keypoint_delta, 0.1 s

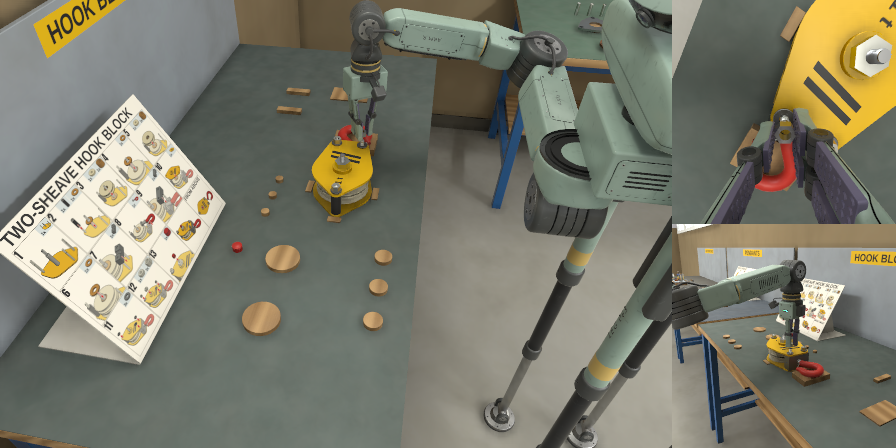R 60 649 1016, 0 100 0, -93 0 -36, 16. Base. Camera 1603, 0 68 73, 100 0 0

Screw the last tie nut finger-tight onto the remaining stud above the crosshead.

R501505500485501494515501506 B500500500
